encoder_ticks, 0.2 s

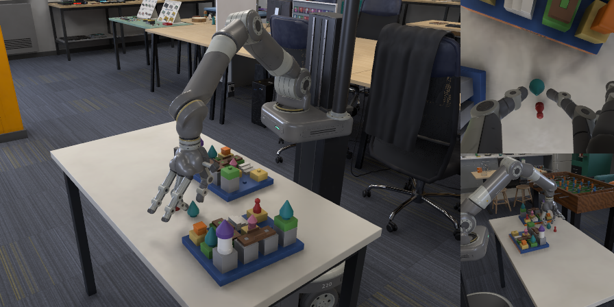R joints -26 47 17 77 -34 69 -1, 591 388 55, 0 0 -100, 89 45 0, 36, tips 0 -31 176, 30 125 157, 0 28 178, -30 125 157. Torso joints 630. Base. Camera 854 1399 684, -32 -85 -42, -94 35 0
1756,2580,2240,2919,1667,2834,2037,36,0,-31,176,30,125,157,0,28,178,-30,125,157,630,0,0,2048

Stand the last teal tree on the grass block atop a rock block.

1755,2582,2240,2920,1667,2831,2039,49,0,-38,176,30,124,157,0,35,178,-30,125,157,630,0,0,2048
